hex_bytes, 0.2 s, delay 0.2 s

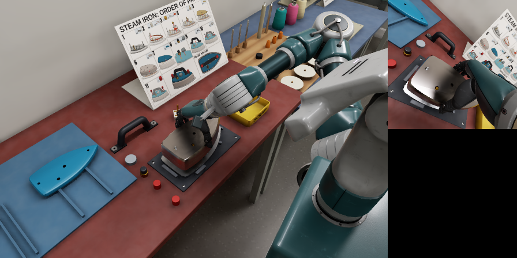R 0 622 571, 0 100 0, -75 0 66, 96, tips 15 -12 123, 21 105 124, 4 102 125, -12 100 122, -28 99 105. Base. Camera 707, 0 72 69, 100 0 0

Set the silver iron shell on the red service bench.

8037FF7D0800800800198800800800800800800800800800800800800800800800800800800
